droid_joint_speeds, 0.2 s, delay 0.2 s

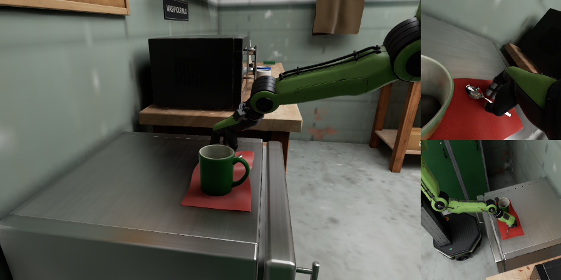R joints 5 24 68 -41 44, 488 -409 21, 6 2 -100, 78 -62 3, 17, tips 15 31 124, 24 63 125, 7 63 125, -10 41 64. Torso joints 926. Camera 389 282 354, 18 -91 -37, -98 -19 -2

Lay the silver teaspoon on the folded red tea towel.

[-0.02, 0.01, 0.08, -0.06, 0.01, 0.82, 0.000, 0.000, 0.000, 0.000, 0.000, 0.000, 0.000, 0.000, 0.000, 0.000, 0.000, 0.000, 0.000]
